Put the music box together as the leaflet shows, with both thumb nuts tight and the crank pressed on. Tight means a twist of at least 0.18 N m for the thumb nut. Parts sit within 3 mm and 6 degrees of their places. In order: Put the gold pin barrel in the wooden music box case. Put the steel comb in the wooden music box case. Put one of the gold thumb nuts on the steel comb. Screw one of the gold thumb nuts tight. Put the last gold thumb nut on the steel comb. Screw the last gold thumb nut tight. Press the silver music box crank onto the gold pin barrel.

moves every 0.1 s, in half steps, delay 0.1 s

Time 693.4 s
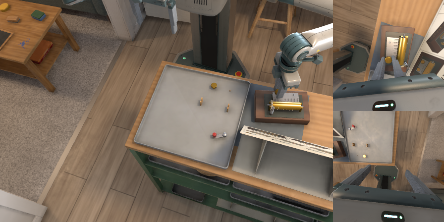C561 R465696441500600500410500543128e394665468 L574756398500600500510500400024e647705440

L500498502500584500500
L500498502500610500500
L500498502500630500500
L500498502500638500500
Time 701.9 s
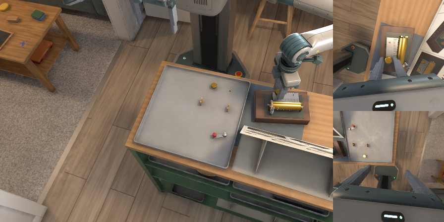C561 R465696441500600500410500543128e394665468 L574757398500600501509501400034e646708439

hold
L498496502500500500496
hold
L498498502500500500496
L500498502500500500496
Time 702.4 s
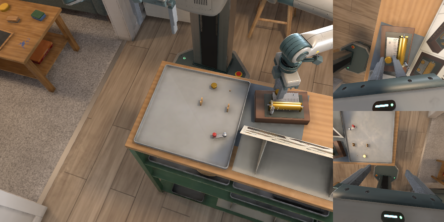C561 R465696441500600500410500543128e394665468 L574757398500600501510501400029e646708439

L500498502498500500496
L500498502498500500496
hold
L500498502500500500496
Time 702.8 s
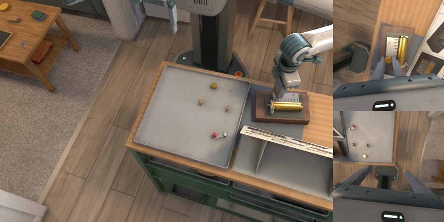C561 R465696441500600500410500543128e394665468 L574757398500600500510500400024e646708439

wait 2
L500498502500504500500
L500498502500520500500
L500498502500544500500
L500498502500578500500
L500498502500606500500
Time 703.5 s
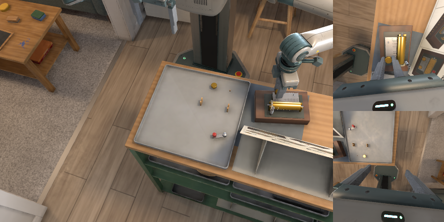C561 R465696441500600500410500543128e395665468 L574757398500600500501500400024e646708439

L500498502500626500500
L500498502500634500500
L500498502500636500500
L498498502500636500500
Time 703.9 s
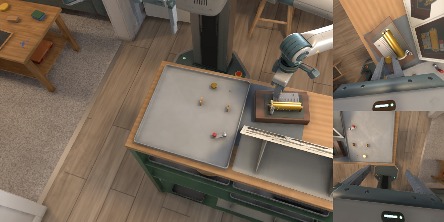C561 R465696441500600500410500543128e395665468 L574757398500600500442500418024e646708439

L500498502500636500500
L500498502500638500500
L500498502500638500500
L500498502500638500500
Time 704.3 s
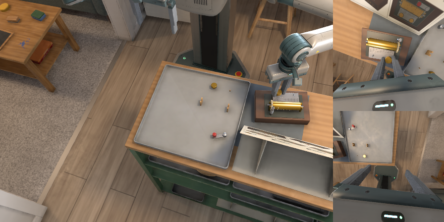C561 R465696441500600500410500543128e395665468 L574757398500600500402500480024e646708439

L500498502500638500500
L500498502500638500500
L500498502500638500500
L500498502500636500500
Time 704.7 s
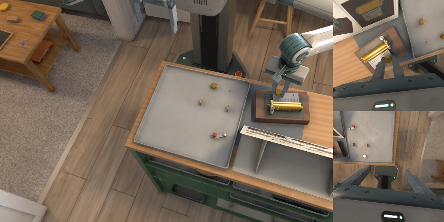C561 R465696441500600500410500543128e395665468 L574757398500600500420500561024e646708439

L500498502500636500500
L500498502500636502500
L500498502500638502500
L500498502500638500500
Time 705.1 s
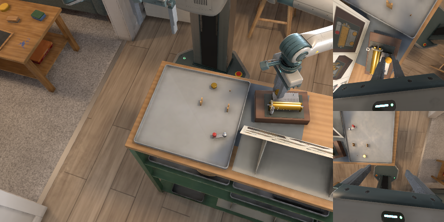C561 R465696441500600500410500543128e395665468 L574757398500600500483500599024e646709439

L500498502498638500500
L500498502498638500500
L500498502498638500500
L500498502500638500500
